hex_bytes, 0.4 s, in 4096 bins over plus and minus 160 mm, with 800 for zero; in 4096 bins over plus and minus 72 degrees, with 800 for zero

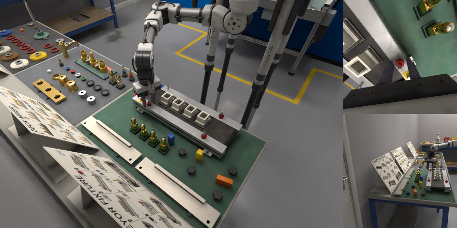R -104 640 675, 0 100 0, -84 0 -54, 35. Base. Camera 715, 0 73 69, 100 0 0

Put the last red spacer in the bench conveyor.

7D580A6B8800800800AF5800800800
